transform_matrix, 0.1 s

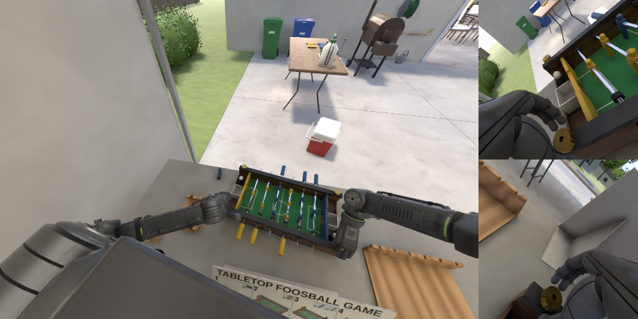R 399 -259 103, 0 1 -100, -100 -3 0, 38, tips 13 14 104, 20 65 106, 5 64 105, -8 34 56, -18 33 50. L 387 189 103, 0 -1 -100, -97 -22 0, 38, tips 12 -14 104, 20 -65 105, 6 -65 105, -8 -34 55, -18 -34 49. Base. Camera 127 29 746, 62 24 -75, 36 -93 0
right matrix: 0.035 -0.999 0.000 0.399 -0.999 -0.035 0.010 -0.259 -0.010 0.000 -1.000 0.103; gripper: 0.038; thumb: 0.013 0.014 0.104; index: 0.020 0.065 0.106; middle: 0.005 0.064 0.105; ring: -0.008 0.034 0.056; little: -0.018 0.033 0.050
left matrix: 0.223 -0.975 0.000 0.387 -0.975 -0.223 -0.006 0.189 0.005 0.002 -1.000 0.103; gripper: 0.038; thumb: 0.012 -0.014 0.104; index: 0.020 -0.065 0.105; middle: 0.006 -0.065 0.105; ring: -0.008 -0.034 0.055; little: -0.018 -0.034 0.049
base: 0.000 0.000 0.000

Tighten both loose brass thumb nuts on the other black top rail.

right matrix: 0.139 -0.990 -0.003 0.399 -0.990 -0.139 0.010 -0.259 -0.010 0.001 -1.000 0.102; gripper: 0.039; thumb: 0.012 0.014 0.104; index: 0.019 0.065 0.106; middle: 0.006 0.064 0.105; little: -0.017 0.033 0.050
left matrix: 0.315 -0.949 0.022 0.393 -0.949 -0.316 -0.015 0.179 0.021 -0.016 -1.000 0.107; little: -0.019 -0.034 0.048
